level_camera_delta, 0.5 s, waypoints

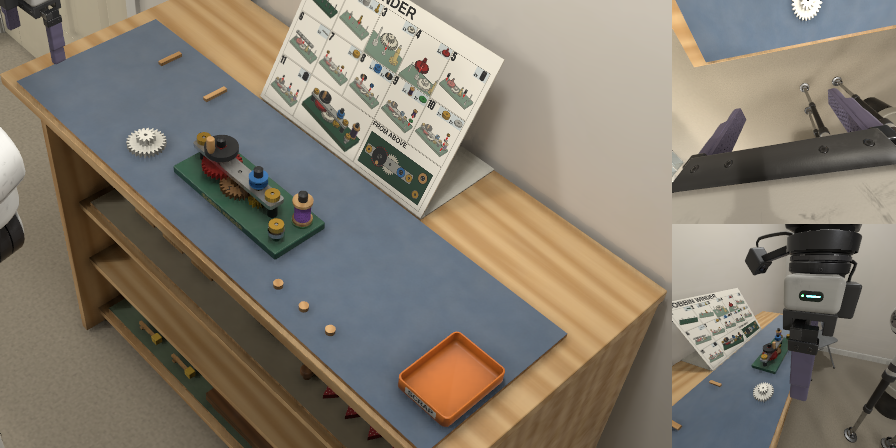R -423 977 1321, 0 100 0, 72 0 -69, 110. Base. Camera 1235, 4 72 69, 100 -5 0

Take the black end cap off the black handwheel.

R500500500 B564500500
